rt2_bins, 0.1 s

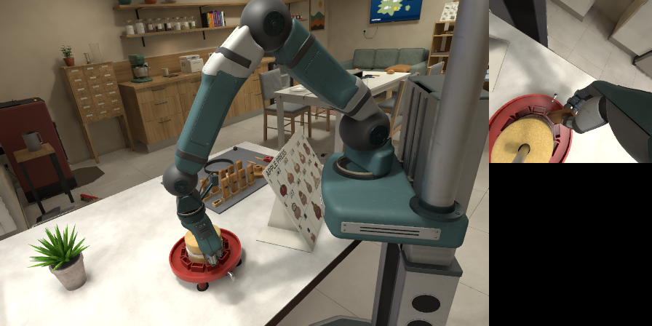R 443 172 142, 35 -47 -81, -62 53 -57, 11, tips 15 41 124, 24 68 125, 7 66 125. Base. Camera 153 719 656, 26 -87 -42, -96 -25 -9

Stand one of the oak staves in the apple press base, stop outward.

0 129 128 127 128 128 128 233 128 128 128 128 128 128 128 128 128 128 128 128
